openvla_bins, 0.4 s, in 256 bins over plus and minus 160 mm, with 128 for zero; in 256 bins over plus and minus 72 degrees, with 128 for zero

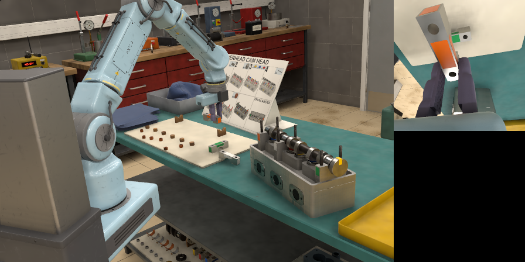R 74 -53 1419, 9 94 32, 78 -27 57, 18. Base. Camera 535, -9 -94 -32

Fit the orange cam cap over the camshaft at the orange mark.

146 108 97 126 105 120 0 128 128 128
